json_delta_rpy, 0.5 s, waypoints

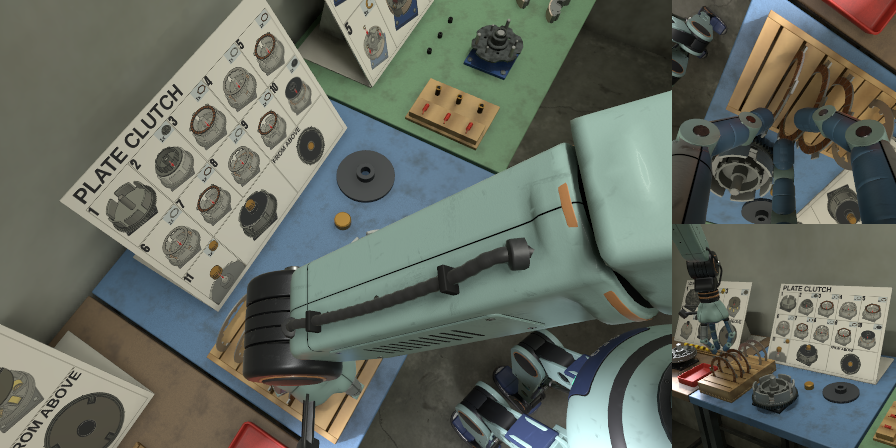R 303 332 149, 0 1 -100, 95 32 0, 21, tips 0 -18 147, 16 9 147, -16 9 146. Base. Camera 219 334 747, 34 -22 -91, -64 -77 -6

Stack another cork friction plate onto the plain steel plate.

{"arm": {"position": {"x": -0.9, "y": -3.0, "z": -33.0}, "rotation": {"roll": -0.3, "pitch": -0.2, "yaw": 0.1}, "grip": 0.15, "thumb": {"thumb_x": 0.0, "thumb_y": -0.1, "thumb_z": 0.0}, "index": {"index_x": 0.1, "index_y": 0.0, "index_z": 0.0}, "middle": {"middle_x": 0.0, "middle_y": 0.1, "middle_z": 0.0}}}
